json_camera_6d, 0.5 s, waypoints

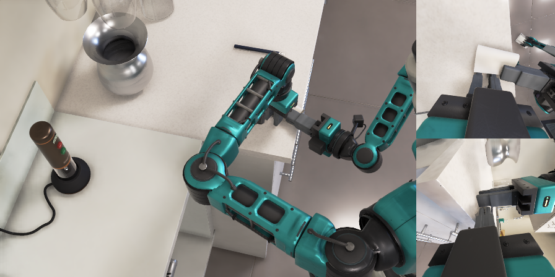R 207 -53 1411, -75 -47 46, -17 -53 -83, 2. L 162 -54 1422, 7 46 89, 77 54 -33, 18. Camera 2168, -6 -46 -89
{"right": {"position": [0.207, -0.053, 1.411], "rotation": [-0.638, 0.701, -0.319, -0.174, -0.534, -0.827], "gripper": 0.002}, "left": {"position": [0.162, -0.054, 1.422], "rotation": [0.632, -0.707, 0.317, 0.772, 0.541, -0.334], "gripper": 0.018}}

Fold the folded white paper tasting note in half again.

{"right": {"position": [0.208, -0.048, 1.416], "rotation": [-0.633, 0.704, -0.322, -0.175, -0.535, -0.826], "gripper": 0.000}, "left": {"position": [0.163, -0.054, 1.423], "rotation": [0.633, -0.707, 0.317, 0.772, 0.541, -0.335], "gripper": 0.017}}
